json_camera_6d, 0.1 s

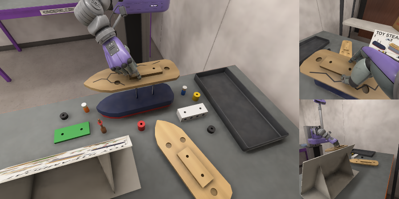R -46 -103 553, 45 43 78, 30 75 -59, 22, tips 16 17 122, 14 76 123, 7 32 71, -8 28 65, -17 31 56. Base. Camera 574, 1 -62 -79
{"arm": {"position": [-0.046, -0.103, 0.553], "rotation": [0.841, -0.500, -0.206, 0.302, 0.749, -0.589], "gripper": 0.022, "thumb": [0.016, 0.017, 0.122], "index": [0.014, 0.076, 0.123], "middle": [0.007, 0.032, 0.071], "ring": [-0.008, 0.028, 0.065], "little": [-0.017, 0.031, 0.056]}, "base": [0.000, 0.000, 0.000]}

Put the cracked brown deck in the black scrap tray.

{"arm": {"position": [-0.044, -0.108, 0.545], "rotation": [0.844, -0.494, -0.210, 0.294, 0.752, -0.590], "gripper": 0.006, "thumb": [0.018, 0.045, 0.113], "index": [0.018, 0.046, 0.116], "middle": [0.007, 0.032, 0.071], "ring": [-0.008, 0.029, 0.063], "little": [-0.017, 0.031, 0.057]}, "base": [0.000, 0.000, 0.000]}
